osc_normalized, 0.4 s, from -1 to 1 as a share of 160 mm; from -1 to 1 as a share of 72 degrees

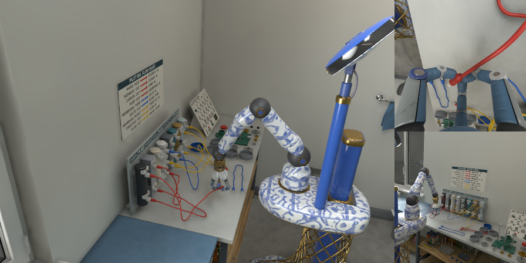R 442 24 90, -3 -17 -99, 94 -35 3, 8, tips 0 -16 133, 7 7 129, -5 7 129. Base. Camera 174 1535 1158, 23 -87 -43, -96 -27 2

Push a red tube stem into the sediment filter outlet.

[0.331, 0.057, 0.410, -0.014, -0.079, 0.597, 0.78, 0.000, 0.024, -0.026, -0.028, -0.016, -0.043, 0.028, -0.013, -0.043, 0.000, 0.000, 0.000]
